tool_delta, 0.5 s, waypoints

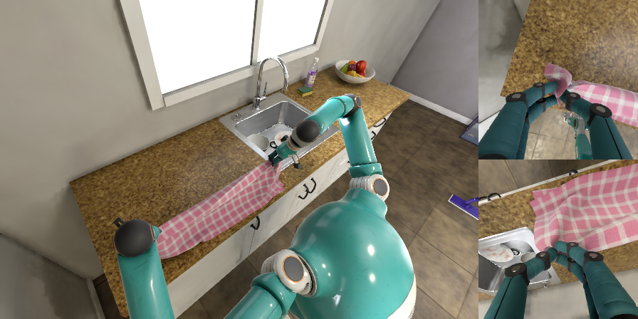R 177 652 585, -24 93 28, -87 -8 -48, 0, tips 0 -9 145, 12 3 147, -12 3 146. L -240 651 242, -23 93 29, 60 -10 79, 0, tips 0 8 144, 12 -9 146, -12 -7 145. Camera 1722, 4 74 67, 100 -5 0

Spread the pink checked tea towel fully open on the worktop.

R457508579503516500500t500528483i500475486m500479488 L542511578504484499500t500475484i500521489m500519490
